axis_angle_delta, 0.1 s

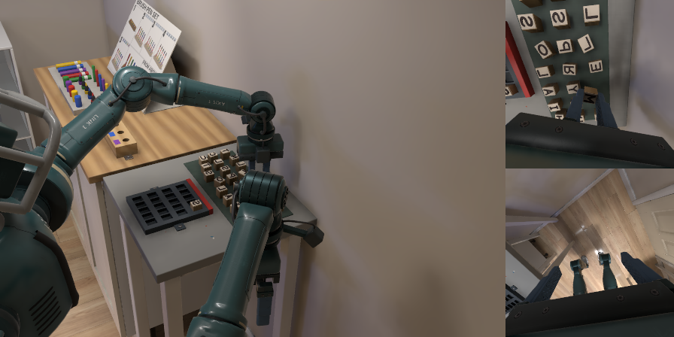R 478 -65 169, 0 0 -100, 0 -100 0, 110. L 559 413 60, 0 0 -100, 100 3 0, 23. Base. Camera 359 -667 837, 14 82 -56, 99 -14 3

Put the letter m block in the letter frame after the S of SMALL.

right position: 0.0 0.0 0.0
left position: -3.6 -0.4 1.0; rotation: -0.01 0.00 1.00 3.8; gripper: 1.4
base: 0.0 0.0 0.0
